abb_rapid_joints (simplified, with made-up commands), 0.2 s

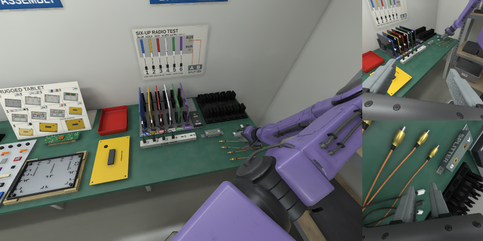R joints 25 119 86 108 -107 17 82, 256 -631 865, 58 -13 -80, 80 29 53, 27. L joints 149 108 41 127 -14 -76 128, 383 217 1187, 13 -95 -29, -98 -8 -18, 94. Torso joints 818. Base. Head -42 47. Camera 109 -54 1534, 51 -46 -73, -67 -74 0
T_ROB_R: MoveAbsJ [25.3,118.6,85.7,108.0,-107.4,17.3,82.1], v10, fine, tool0;
T_ROB_R: g_MoveTo 26.7;
T_ROB_L: MoveAbsJ [149.1,107.9,40.6,127.4,-14.0,-76.4,128.3], v10, fine, tool0;
T_ROB_L: g_MoveTo 94.0;
Set_torso [817.9];
Set_base [0.0,0.0,0.0];
Set_head [-42.3,46.9];

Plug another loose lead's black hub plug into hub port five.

T_ROB_R: MoveAbsJ [9.4,115.5,97.6,94.5,-128.4,16.7,88.3], v400, fine, tool0;
T_ROB_L: MoveAbsJ [149.2,107.8,40.5,127.3,-14.0,-76.4,128.2], v10, fine, tool0;
Set_base [0.1,0.0,0.0];
